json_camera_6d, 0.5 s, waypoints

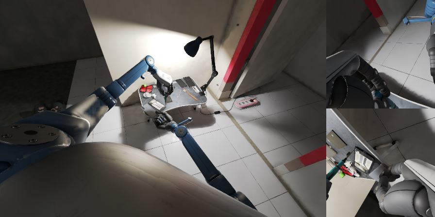R -44 8 976, -62 -77 16, -25 38 89, 0, tips 46 111 135, 41 156 173, 7 57 91, -14 54 83, -31 53 78. L 16 -113 1045, 5 69 73, -96 -17 23, 2, tips 20 -56 176, 33 -79 178, 9 -80 178, -14 -61 79, -32 -60 72. Camera 1115, 0 -65 -76
{"right": {"position": [-0.044, 0.008, 0.976], "rotation": [0.744, -0.510, 0.432, -0.252, 0.385, 0.888], "gripper": 0.000, "thumb": [0.046, 0.111, 0.135], "index": [0.041, 0.156, 0.173], "middle": [0.007, 0.057, 0.091], "ring": [-0.014, 0.054, 0.083], "little": [-0.031, 0.053, 0.078]}, "left": {"position": [0.016, -0.113, 1.045], "rotation": [-0.276, 0.709, -0.649, -0.960, -0.166, 0.227], "gripper": 0.002, "thumb": [0.020, -0.056, 0.176], "index": [0.033, -0.079, 0.178], "middle": [0.009, -0.080, 0.178], "ring": [-0.014, -0.061, 0.079], "little": [-0.032, -0.060, 0.072]}}

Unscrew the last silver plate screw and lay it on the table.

{"right": {"position": [-0.044, 0.008, 0.976], "rotation": [0.743, -0.508, 0.436, -0.251, 0.392, 0.885], "gripper": 0.000, "thumb": [0.046, 0.112, 0.135], "index": [0.041, 0.156, 0.172], "middle": [0.007, 0.057, 0.090], "ring": [-0.014, 0.054, 0.083], "little": [-0.031, 0.053, 0.077]}, "left": {"position": [0.016, -0.113, 1.047], "rotation": [-0.568, 0.599, -0.563, -0.822, -0.392, 0.412], "gripper": 0.000, "thumb": [0.023, -0.070, 0.171], "index": [0.031, -0.071, 0.175], "middle": [0.009, -0.075, 0.175], "ring": [-0.014, -0.061, 0.079], "little": [-0.031, -0.060, 0.072]}}
